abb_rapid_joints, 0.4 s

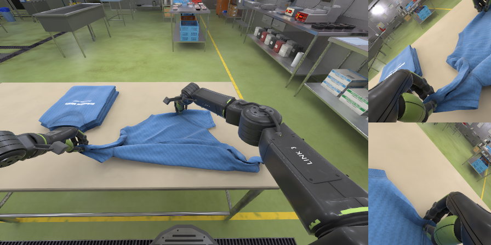R joints 80 -1 -96 38 -107 43 -155, 683 26 815, 2 0 -100, 93 38 1, 0, tips 17 44 122, 22 58 126, 4 58 125, -13 53 122, -28 55 110. L joints 63 98 -75 130 54 -44 48, 395 384 892, 11 0 -99, -99 1 -11, 0, tips 18 -46 121, 23 -61 126, 5 -58 125, -12 -53 121, -27 -55 109. Torso joints 362. Base. Head 0 46. Camera 102 2 1332, 70 0 -72, 0 -100 0
T_ROB_R: MoveAbsJ [80.4,-0.8,-95.7,37.6,-106.7,43.3,-155.4], vmax, fine, tool0;
T_ROB_R: g_MoveTo 0.0;
T_ROB_R: Set_thumb [16.6,44.1,121.9];
T_ROB_R: Set_index [21.8,57.9,125.6];
T_ROB_R: Set_middle [3.5,57.5,125.0];
T_ROB_R: Set_ring [-12.5,52.9,121.8];
T_ROB_R: Set_little [-27.9,54.8,109.5];
T_ROB_L: MoveAbsJ [62.7,98.5,-75.0,129.9,54.0,-44.1,47.8], vmax, fine, tool0;
T_ROB_L: g_MoveTo 0.0;
T_ROB_L: Set_thumb [18.4,-45.6,121.5];
T_ROB_L: Set_index [23.3,-61.2,125.7];
T_ROB_L: Set_middle [4.7,-58.2,125.1];
T_ROB_L: Set_ring [-12.3,-53.4,121.5];
T_ROB_L: Set_little [-27.3,-55.2,109.3];
Set_torso [362.1];
Set_base [0.0,0.0,0.0];
Set_head [-0.1,45.7];

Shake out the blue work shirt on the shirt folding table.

T_ROB_R: MoveAbsJ [80.1,-1.1,-95.7,37.1,-106.6,43.4,-155.8], vmax, fine, tool0;
T_ROB_R: g_MoveTo 0.3;
T_ROB_R: Set_thumb [19.2,68.1,109.5];
T_ROB_R: Set_index [20.0,40.1,118.4];
T_ROB_R: Set_middle [4.1,50.2,121.7];
T_ROB_R: Set_ring [-12.5,52.3,121.8];
T_ROB_R: Set_little [-27.8,55.3,109.5];
T_ROB_L: MoveAbsJ [60.6,98.8,-77.0,124.3,49.8,-45.9,56.8], vmax, fine, tool0;
T_ROB_L: Set_thumb [18.9,-67.4,110.3];
T_ROB_L: Set_index [19.9,-42.5,118.3];
T_ROB_L: Set_middle [4.9,-50.3,121.4];
T_ROB_L: Set_ring [-12.3,-53.8,121.5];
T_ROB_L: Set_little [-27.2,-55.2,109.4];
Set_base [0.1,0.0,0.0];
Set_head [-0.1,45.6];
